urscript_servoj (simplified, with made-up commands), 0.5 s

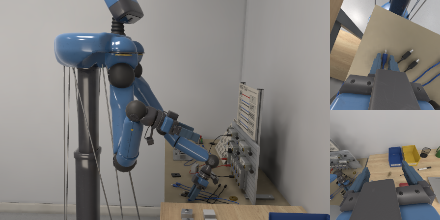R joints 72 9 139 70 -103 -33, 378 -469 497, 92 13 -38, 14 -99 0, 94. L joints -19 28 39 15 -91 -151, 429 37 24, -47 -10 -88, -22 98 0, 24. Torso joints 820. Base. Camera 281 -1645 785, -1 99 -17, 100 1 3
right: servoj([1.2531, 0.1625, 2.4174, 1.2131, -1.8011, -0.5722])
right: rq_move(0)
left: servoj([-0.3308, 0.4859, 0.6740, 0.2535, -1.5928, -2.6401])
left: rq_move(191)
set_torso([0.820])
set_base([0.000, 0.000, 0.0000])

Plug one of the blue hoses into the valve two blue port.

right: servoj([1.2537, 0.1622, 2.4183, 1.2138, -1.8013, -0.5724])
left: servoj([-0.3301, 0.4860, 0.6607, 0.2540, -1.5703, -2.6467])
left: rq_move(255)
set_base([0.000, 0.000, 0.0001])
